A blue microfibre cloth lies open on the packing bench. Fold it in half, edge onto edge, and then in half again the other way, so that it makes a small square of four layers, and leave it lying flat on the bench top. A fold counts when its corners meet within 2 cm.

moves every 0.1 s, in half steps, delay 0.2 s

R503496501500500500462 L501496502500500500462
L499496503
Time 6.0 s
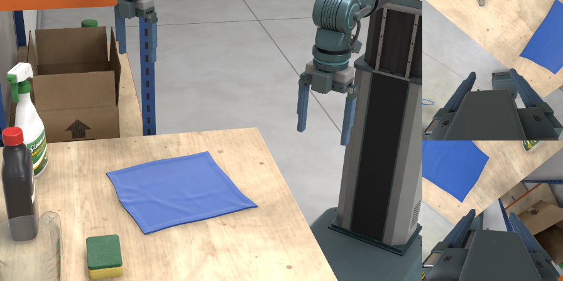C530 R460667635500600500417500555080e479604651 L557667541500600500417500555080e571604563

R501496497498502501500 L495496502498502501500
R499496494 L487496501
R498496490497504503500 L478496501497504503500
R497496484496506506500 L468496502496506506500
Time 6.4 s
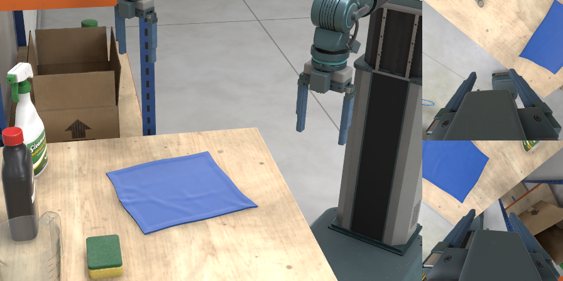C530 R459667634500600499417500556069e479604651 L555667541500600499417500556063e570604563

R497496479496508506500 L459496506496508506500
R495496476495508504500 L450496505496508506500
R492496473494510507500 L443494504494510507500
R490494469493512508500 L435494503493512508500
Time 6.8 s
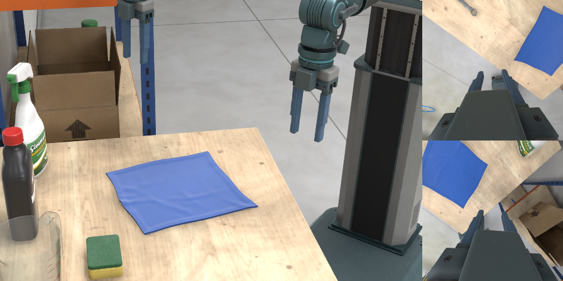C530 R458667628496600496421499561042e480604648 L545667542495600496421498561042e564604565

R491494467491512509500 L429494504491512509500
R491492462492512510500 L425492504492514510500
R492492459492514510500 L419492506492514510500
R492490458492516510500 L417492505492514510500
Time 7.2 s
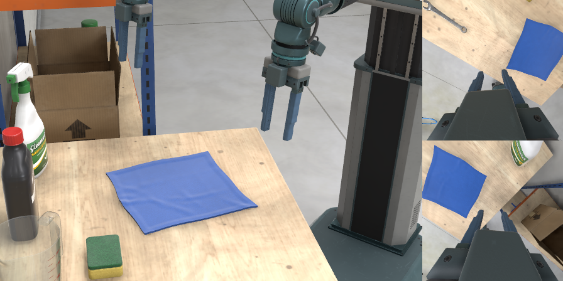C530 R456666621489599491426498568042e482604644 L530666542489599491427498568042e554604567

R489490457492516510500 L413490507492516510500
R489490457490514511500 L411488508492516510500
R487488457490514511500 L411488508490516511500
R488488459492516510500 L415486506490514511500
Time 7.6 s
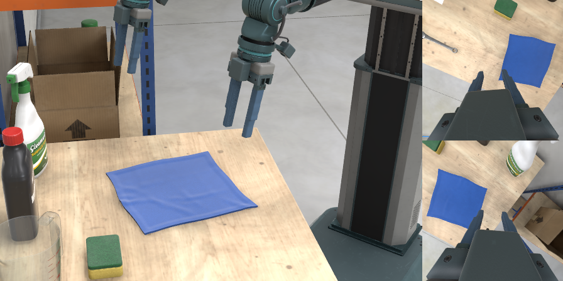C530 R453665610479597486436497577042e484604638 L508665543479597486437497577042e541604570

R490488458492516510500 L417486507492514512500
R490486458492514510500 L421486505492514512500
R492486459492514510500 L424486506492514510500
R494486463492512510500 L430486506493514508500
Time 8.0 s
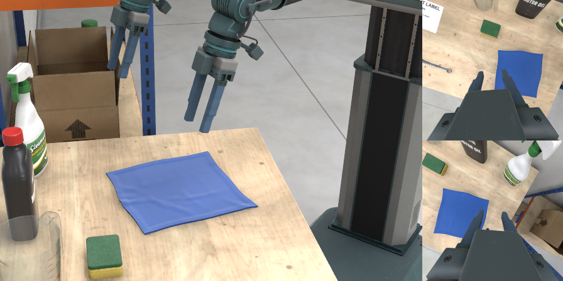C530 R450663602471594484445498583042e486604631 L492663544471594483445497583042e529604572

R494486468493510508500 L434486506493512508500
R494488472494510507500 L442486507493510508500
R495488474494510507500 L451488507494508507500
R495488480494508507500 L459488506496508506500
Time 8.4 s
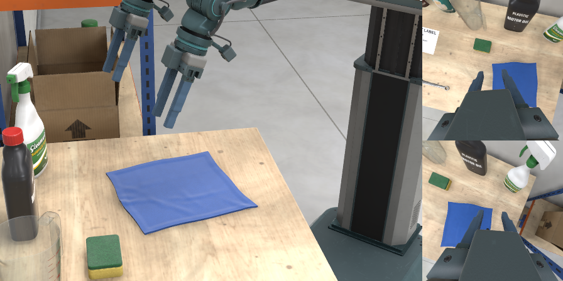C530 R448661594464591482452499588042e488604625 L477661545464591481453500588042e519604574

R498490486495506504500 L467490504498506505500
R499492489497504503500 L477490502497504503500
R499492494 L487492501497504503500
R501494497 L496494502
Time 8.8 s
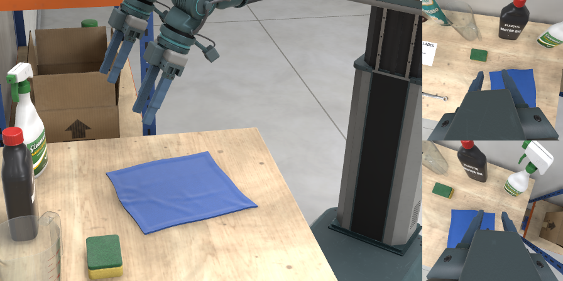C530 R447660590460589481457500590042e489604622 L469660546460589481457500590042e514604574

hold
hold
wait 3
R503500501e499506498 L503500501e499506498
R503510501e499516498 L503510501e499516498
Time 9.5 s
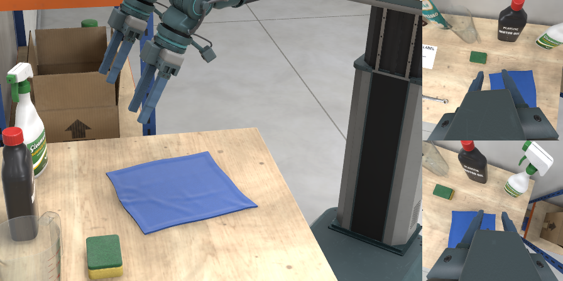C530 R447660590459589481457500590042e489604622 L468660546459589481458500591042e513604574

R503522501e499528498 L503522501e497528497
R503532501e499536498 L502532499e497536497
R503540501e497540497 L503540501e494540496
R503548501e494544496 L501548502e491544495
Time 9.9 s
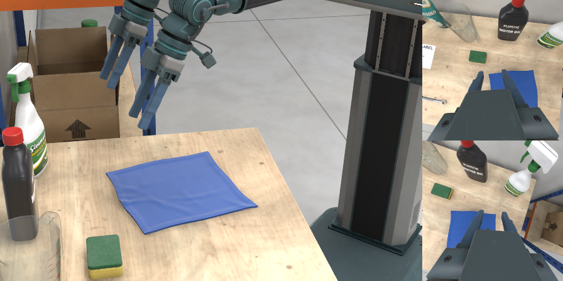C530 R447665590459589481457500590042e489609622 L468665546459589481458500591042e513609574

R501552502e491544495 L501552502e489544494
R501548502e494544496 L503548501e494544496
R503548501e497542497 L503548501e497542497
R503546501e499542498 L503546501e497542497
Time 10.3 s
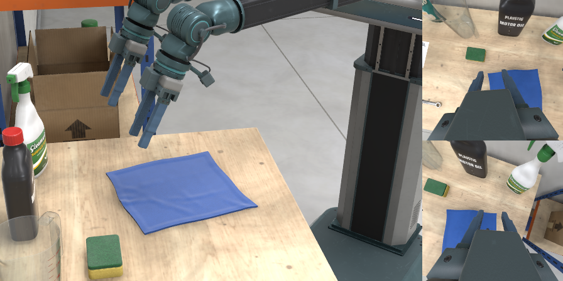C530 R447676590461590481457500590042e488619621 L468676546460590481458500591042e512619574

R503548501e497542497 L503548501e494542496
R503548501e497542497 L503548501e497542497
R503548501e497542499 L503548501e497542497
R501546502e497542499 L501546502e497542497
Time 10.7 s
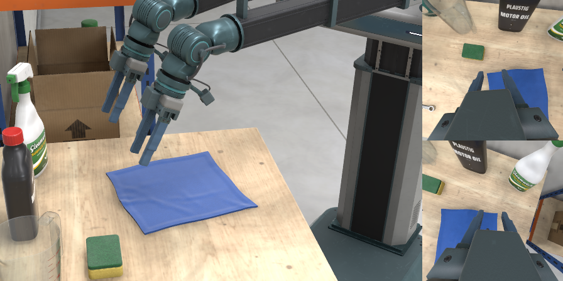C530 R447686590461590481457500590042e488629621 L468686546460590481458500591042e512629574

R501548502e497542497 L501548502e495542498
R503548501e497542497 L503548501e497542497
R503548501e498542496 L503548501e497542497
R503548501e499542498 L503548501e497542497
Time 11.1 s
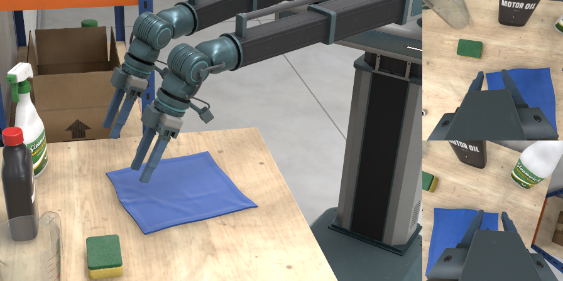C530 R447697590461590481457500590042e488639621 L468697546460590481458500591042e512639574

R503546501e499542498 L503546501e497542497
R503548501e497544499 L502548499e497544497
R501546502e497544499 L502546499e497544497
R500544500e499542498 L501544502e499542498
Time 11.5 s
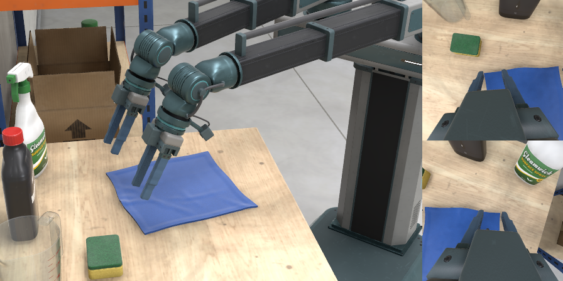C530 R447706590461590481457500590042e488649621 L468706546460590481458500591042e512649574

R503536501e504542500 L501536502e503542501
R503526501e505534502 L503526501e503534501
R503512501 L503512501
hold
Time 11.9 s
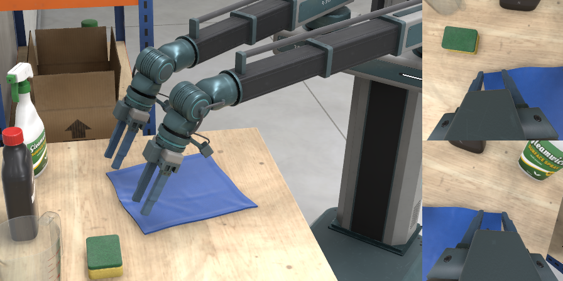C530 R447715590459589481457500590042e489659622 L468715546459589481458500591042e513659574

hold
hold
R503502501e499506498 L503502501e499506498
R503516501e499522498 L503516501e499522498
R501530502e499536498 L503532501e499536498
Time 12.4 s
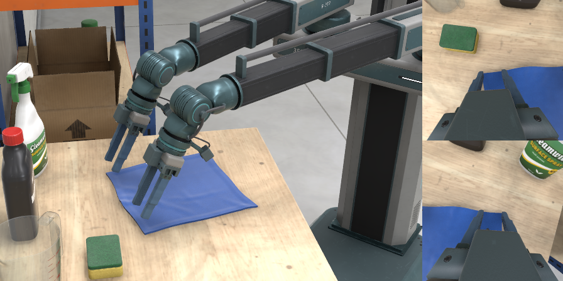C530 R447716590459589481457500590042e489660622 L468716546459589481458500591042e513660574

R500536500e499542498 L503538501e499542498
R501530502e499536498 L503530501e499536498
R503514501 L503514501
hold
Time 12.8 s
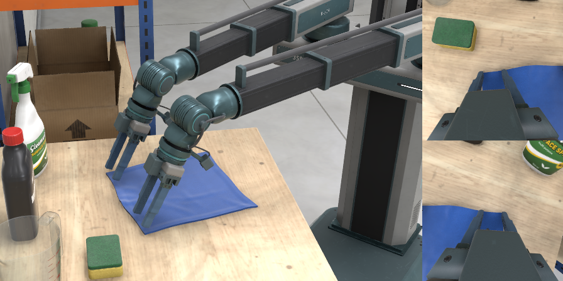C530 R447723590459589481457500590042e489667622 L468723546459589481458500591042e513667574

L499500498
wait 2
R501500497499500498493 L498500501500500500493
R503500497
L497500503
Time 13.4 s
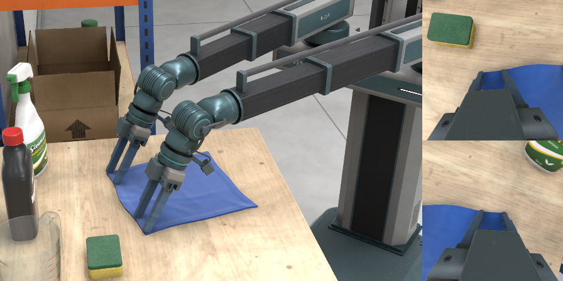C530 R447724590459589480457500590042e489668622 L468724546459589480458500591042e513668574

R504500494500500500490 L495500504500500500490
R504500494 L497500503
R502500495502502499490 L497500503500500500492
R502500495500500500490 L498500505
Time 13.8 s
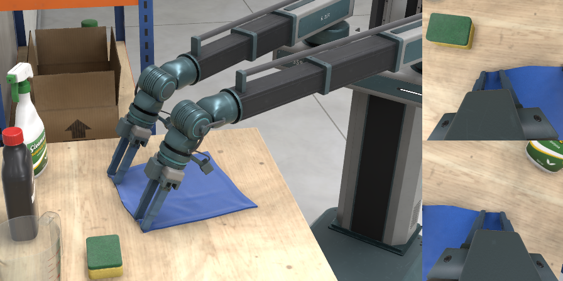C530 R448724589459589480457500590032e490668621 L468724547458589480458500591031e513668575

R501500497499500498496 L499500503500500500497
R501500497
R501500497502500499494 L499500503499500498494
R503500497 L497500503
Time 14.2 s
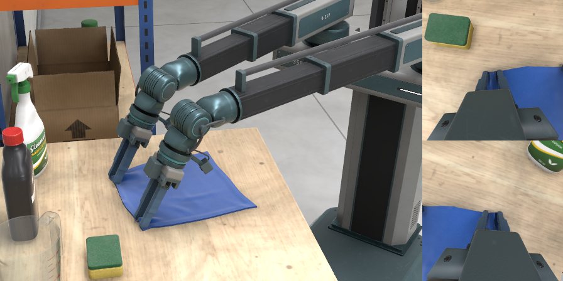C530 R448724588459589480457501590021e490668620 L467724548458589480458500591021e513668576

R501500497500500500495 L497500503502500499497
R503500497 L498500505
R501500497500500500496 L498500505500500500495
R501500497
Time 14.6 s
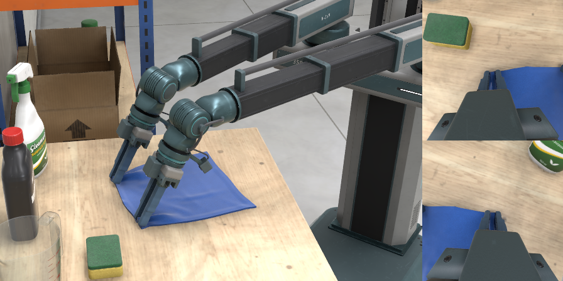C530 R449724587459589480457500590012e490668619 L467724548458589481458500591014e513668576

R501500497502500499497 L497500503499500498497
R501500497 L498500505
R501500497 L497500503
L497500503
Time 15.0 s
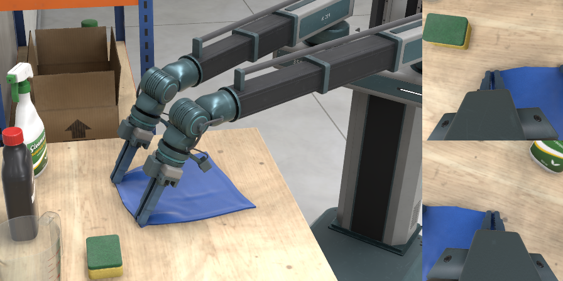C530 R449724587459589481457500590006e491668619 L467724549459589480457501590009e512668577

hold
R499500498499500498500
hold
hold
hold
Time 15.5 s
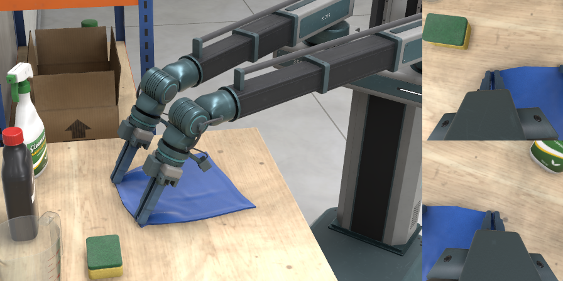C530 R449724587459589480457500590006e490668619 L467724549459589480457501590008e512668577

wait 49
R501496497 L497496503
R501484497e499484498 L497484503e497484499
R500470500e499472498 L499470503e497472499
R501464502500500500490e498470501 L501464502e499470498
R502474504 L502476504
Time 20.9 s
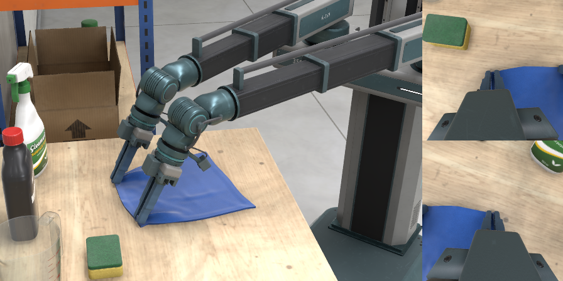C530 R449722586459589480457500590006e490665618 L466722549459589480457500590008e512665577

L501490502
hold
R503496501
hold
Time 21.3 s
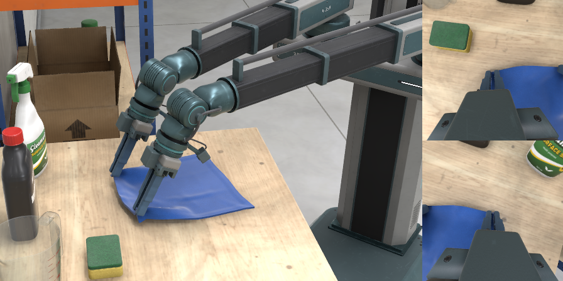C530 R449719586459589480457500590004e490663619 L466719549459589480458501591008e512663577

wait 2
R503494501 L503494501501500502500
R503492501499500503500 L503492503499500503500
R503488503496500506500 L505488502498500505500
R506486504495500509500 L503486503497500508500
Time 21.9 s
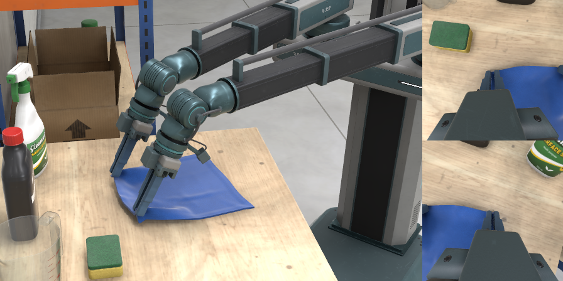C530 R449719586459589480457500590004e491663619 L466719549459589481457500591008e512663578

R506482504496500511500 L506482504496500511500
R506480504495500513500 L507480506494500511500
R508478503493500514500 L509478505492500512500
R511476504493500514500 L511476504493500514500
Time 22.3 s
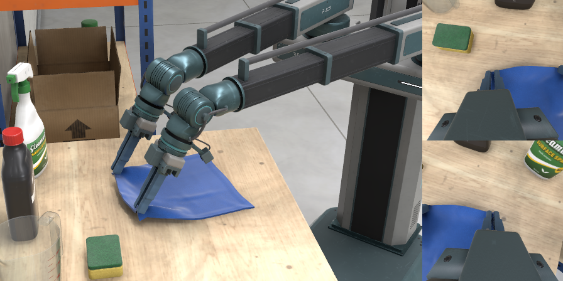C530 R450716587452585477457500590004e496663622 L467716550452585478457500591008e517663580

R513474505494500516500 L513472505492500517500
R516472506492500517500 L516470506492500517500
R517470508492500517500 L519470507492500517500
R518470510492500517500 L519470507492500517500
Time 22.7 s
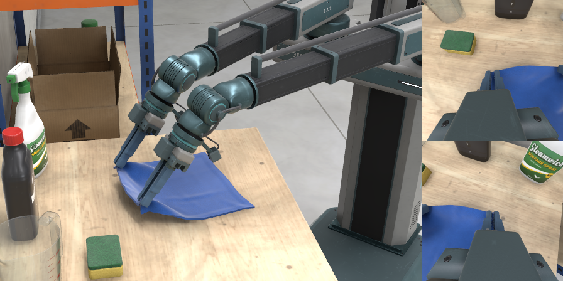C530 R452712588444579473457500590004e503663625 L469712551444578473458500591008e525663584

R519470509492500517500 L519470509492500517500
R522470510491500515500 L522470510494500516500
R526472513493500514500 L526470513493500514500
R529472515493500514500 L526472514493500514500
